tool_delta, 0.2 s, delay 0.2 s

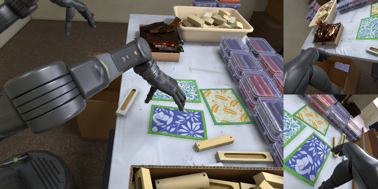R 98 492 492, -1 100 -5, 100 0 -7, 96, tips 15 -12 123, 21 106 124, 4 106 125, -13 107 122, -28 104 102. L -227 345 736, 0 100 0, -71 0 -71, 96, tips 15 12 123, 21 -106 124, 4 -106 125, -13 -107 122, -28 -104 102. Camera 636, 3 68 73, 100 -4 0

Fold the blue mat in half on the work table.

R535501538500506507500t500500500 L500500500500500500500
